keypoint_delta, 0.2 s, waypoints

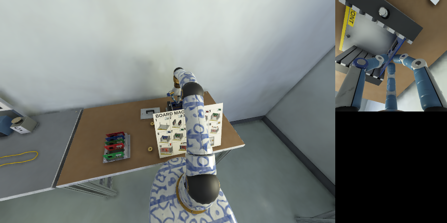R 77 654 687, 0 100 -3, -16 3 99, 11, tips 0 -15 146, 11 7 146, -11 7 146. Base. Camera 1595, 0 75 66, 100 0 0

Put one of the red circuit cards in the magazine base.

R500500500501500495499500504t500500500i502501500m499500500 B500500500
